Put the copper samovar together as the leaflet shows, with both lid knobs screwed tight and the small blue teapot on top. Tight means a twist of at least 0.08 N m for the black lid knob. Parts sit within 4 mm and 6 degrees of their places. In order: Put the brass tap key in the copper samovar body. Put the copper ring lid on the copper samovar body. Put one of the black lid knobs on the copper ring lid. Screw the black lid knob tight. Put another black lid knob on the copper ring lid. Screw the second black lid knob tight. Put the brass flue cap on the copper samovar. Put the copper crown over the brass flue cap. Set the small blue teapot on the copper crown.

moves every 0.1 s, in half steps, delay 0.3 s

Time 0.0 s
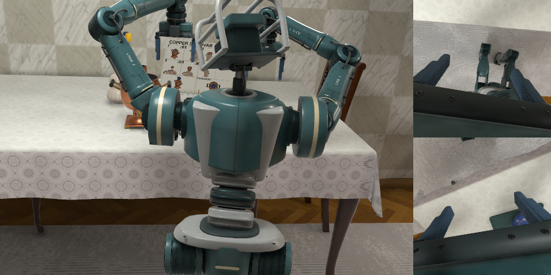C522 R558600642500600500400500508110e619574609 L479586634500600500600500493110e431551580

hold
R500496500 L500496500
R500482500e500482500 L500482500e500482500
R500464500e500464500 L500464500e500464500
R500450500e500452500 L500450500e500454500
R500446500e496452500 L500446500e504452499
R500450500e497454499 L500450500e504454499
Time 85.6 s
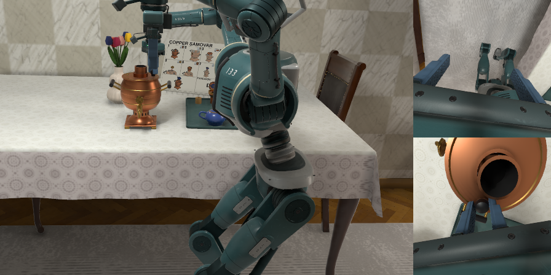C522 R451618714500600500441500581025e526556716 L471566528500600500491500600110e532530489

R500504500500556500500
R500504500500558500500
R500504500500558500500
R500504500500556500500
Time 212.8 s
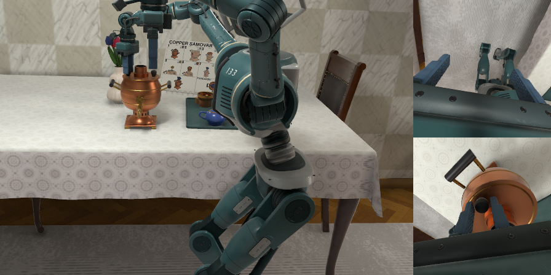C522 R425618712500600500529500596030e498550701 L471566528500600500491500600110e532530489

R500500500500410500500
R500500500500452500500
hold
hold
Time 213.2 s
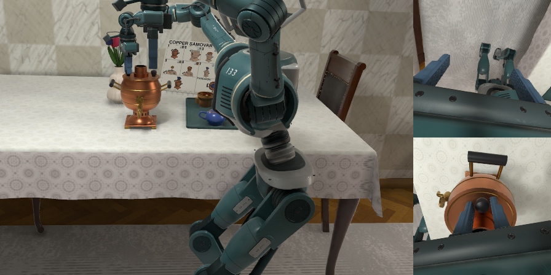C522 R425618712500600501451499587030e499554704 L471566528500600500491500600110e532530489

R500500500500502500497
hold
R500500500500500500497
hold
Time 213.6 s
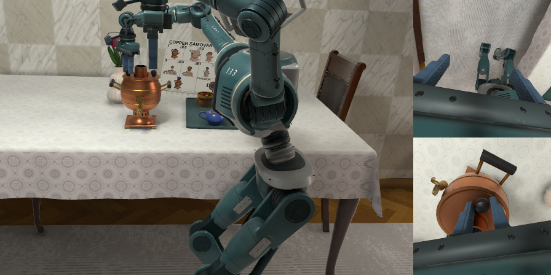C522 R425618712500600500434499575030e500554705 L471566528500600500491500600110e532530489

R500500500500500500497
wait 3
R500500500500522500500
R501500502500546500500
R499500503500556500500
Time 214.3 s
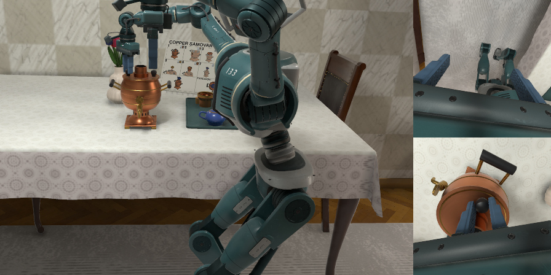C522 R425618712500600500434499575024e500554705 L471566528500600500491500600110e532530489

R499500503500558500500
R500502500500558500500
R500502500500556500500
R500502500500556500500
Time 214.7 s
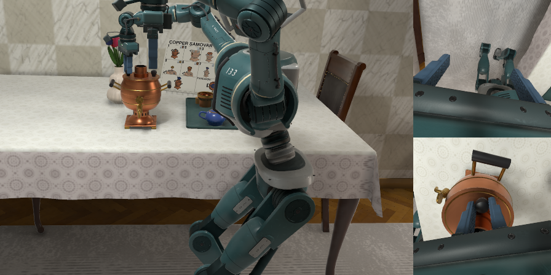C522 R425618712500600500455500589024e499553704 L471566528500600500491500600110e532530489

R500502500500556500500
R500502500500556500500
R502502499500556500500
R502502499500556500500
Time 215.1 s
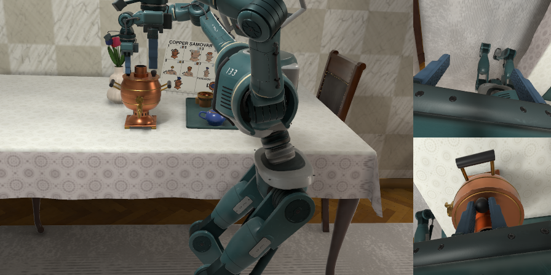C522 R425618712500600501495499600024e499551702 L471566528500600500491500600110e532530489

R502502499499552498500
R500502500499534498500
hold
R500502500500502500500
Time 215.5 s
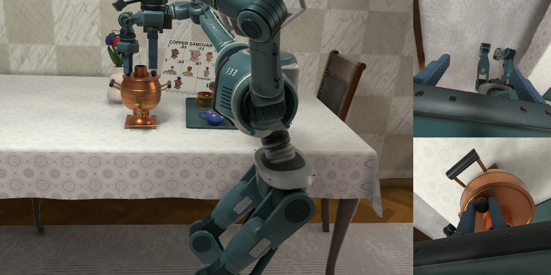C522 R425618712500600501535500594024e498549700 L471566528500600500491500600110e532530489

hold
R500502500500500500505
hold
hold
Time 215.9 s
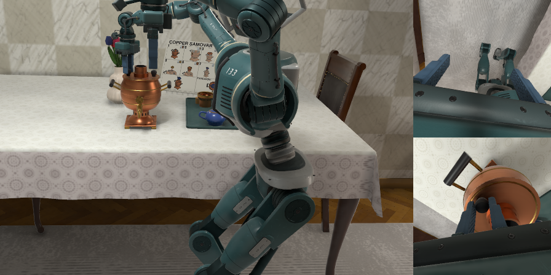C522 R425618712500600500549500587024e498549700 L471566528500600500491500600110e532530489

hold
R500500500500492500500
R500500500500454500500
R500500500500414500500
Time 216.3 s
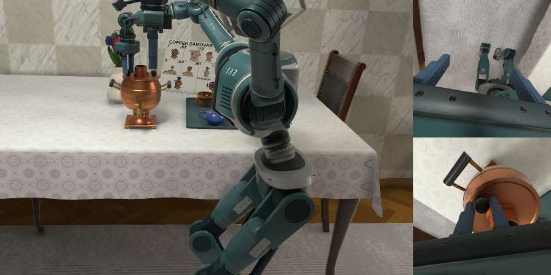C522 R425618712501600500549500587029e498549700 L471566528500600500491500600110e532530489

R500500500500392500500
R500500500500386500500
R500500500500386500500
R500500500500394500500
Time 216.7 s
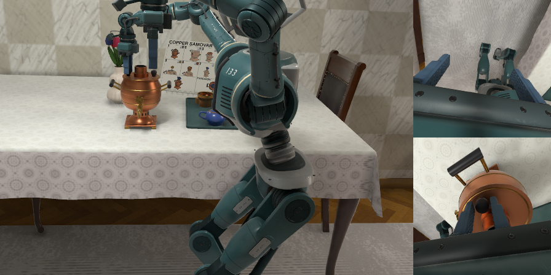C522 R425618712501600500510500599029e498550701 L471566528500600500491500600110e532530489

R498500501500432500500
R500500500500472500500
hold
R500500500500500500497
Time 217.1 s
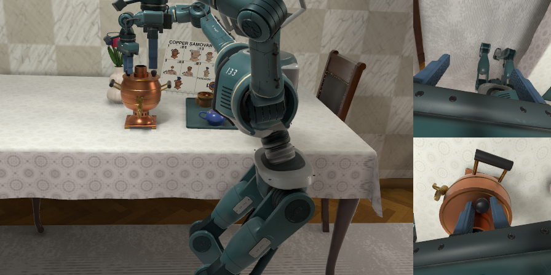C522 R425618712500600501439499579029e499554704 L471566528500600500491500600110e532530489

hold
R500500500500500500497
hold
R500500500500500500497
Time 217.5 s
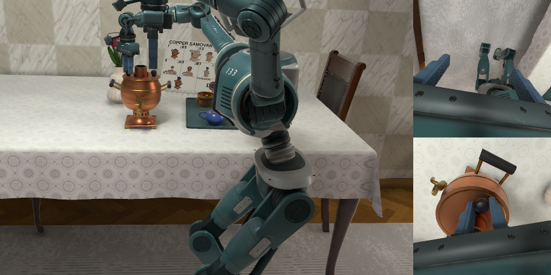C522 R425618712500600501434499575026e499554705 L471566528500600500491500600110e532530489

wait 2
R500500500500524500500
R500500500500546500500
R500500500500556500500
R500500500500556500500
R499500498500556500500
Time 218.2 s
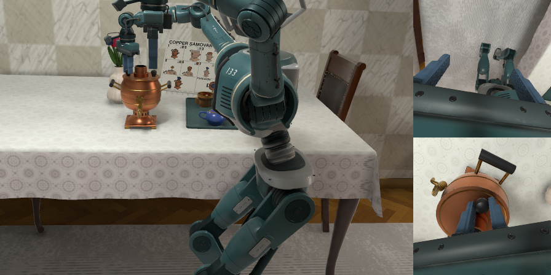C522 R425618712500600501439500579025e499554705 L471566528500600500491500600110e532530489

R499500498500556500500
R499498498500558500500
R500498500500556500500e501496497
R500498500500556500500
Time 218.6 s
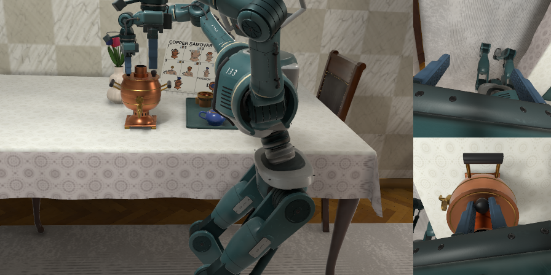C522 R425618712500600501475499597025e499552703 L471566528500600500491500600110e532530489

R500498500500556500500
R500500500500556500500
R500500500500552500500
R500498500500534500500
